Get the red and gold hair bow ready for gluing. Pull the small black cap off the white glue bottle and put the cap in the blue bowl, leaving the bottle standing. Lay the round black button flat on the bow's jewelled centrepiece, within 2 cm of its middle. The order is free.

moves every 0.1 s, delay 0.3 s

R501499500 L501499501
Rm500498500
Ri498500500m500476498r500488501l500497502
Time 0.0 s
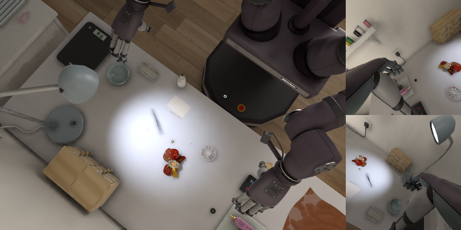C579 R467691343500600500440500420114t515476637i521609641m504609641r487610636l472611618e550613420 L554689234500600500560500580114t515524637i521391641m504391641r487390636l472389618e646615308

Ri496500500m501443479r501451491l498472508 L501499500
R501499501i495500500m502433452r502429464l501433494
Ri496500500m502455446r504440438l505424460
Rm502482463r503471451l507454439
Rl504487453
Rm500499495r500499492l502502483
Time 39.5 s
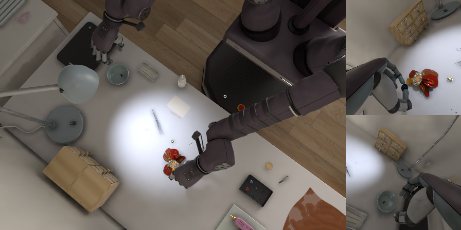C579 R443719346500600499434500425040t515514640i521570641m504569640r488570636l472573621e527622414 L507742243501600500584499555006t516475622i516443623m507463566r491464558l477465552e598641299

L497505502
hold
hold
hold
L501500501
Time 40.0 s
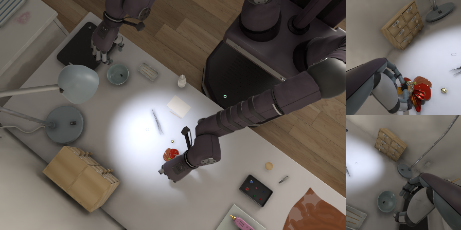C579 R443719346500600499434500425040t515514640i521570641m504569640r488570636l472573621e527622414 L499747246500600500585500553006t516475622i516443623m507463566r491464558l477465552e592647300

L501502501
L500504502
L501506502499500500500
L501506502
L501506502
L501505501
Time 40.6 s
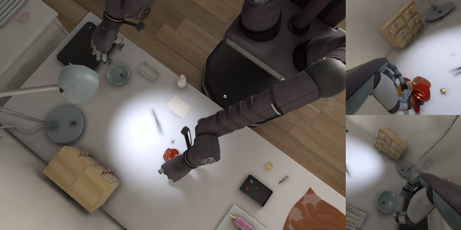C579 R443719346500600499434500425040t515514640i521570641m504569640r488570636l472573621e527622414 L499748247500600500585500553006t516475622i516443623m507463566r491464558l477465552e592647301

L502504500
L502504500
L502504499
L501499500
hold
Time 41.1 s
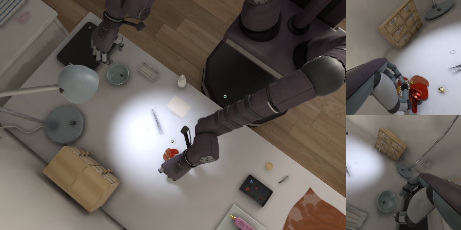C579 R443719346500600499434500425040t515514640i521570641m504569640r488570636l472573621e527622414 L499750247500600499585500553006t516475622i516443623m507463566r491464558l477465552e590648302

hold
hold
hold
hold
Lt500495498i501505498m500499499r500499500l500499499
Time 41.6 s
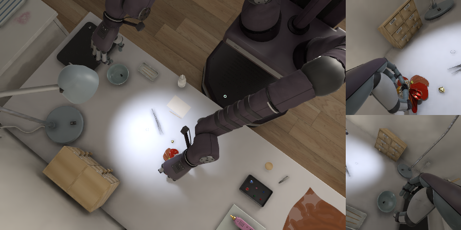C579 R443719346500600499434500425040t515514640i521570641m504569640r488570636l472573621e527622414 L499750247500600499585500553006t516475622i516443623m507463566r491464558l477465552e590648302

Lt500498499i500503499
Lt500501500i500499500m500501500r500501500l500501500
Lt500503500i500498500m500501501r500501500l500501501
Lt500505500i500495500
Lt499504500i499493500m500501504r500501504l500501503
Li499495499m500501507r500502506l501502505
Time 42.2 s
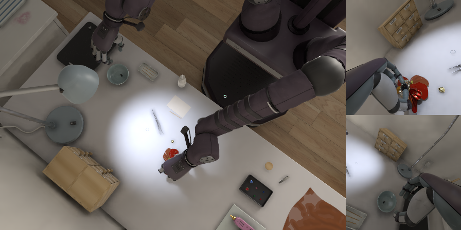C579 R443719346500600499434500425040t515514640i521570641m504569640r488570636l472573621e527622414 L499750247500600499585500553007t516475622i516443624m507463565r491464558l477465552e590648302

Lm500501507r500503508l501501506
Lm500500508r500501507l501501506
Lm500500507r500501506l500501505
Lt500501500
L501497500
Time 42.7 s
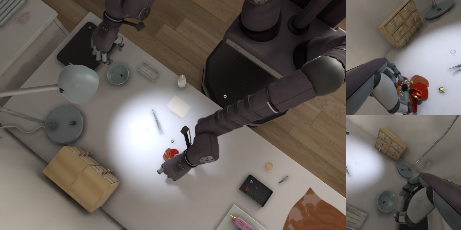C579 R443719346500600499434500425040t515514640i521570641m504569640r488570636l472573621e527622414 L499751247500600499585500553014t515480622i515436623m507465572r491467563l478467557e590648302

L501493500m500500501r500500501
L501484500
L501473501
L503461502
L505452503
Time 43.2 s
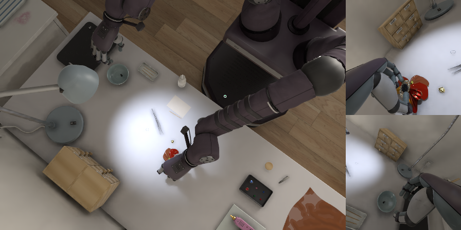C579 R443719346500600499434500425040t515514640i521570641m504569640r488570636l472573621e527622414 L499750247500600499585500553015t515481622i515436623m507465579r491468569l478468562e590648302

L511445505
L516441509
L521444512
L523452514
L520467511
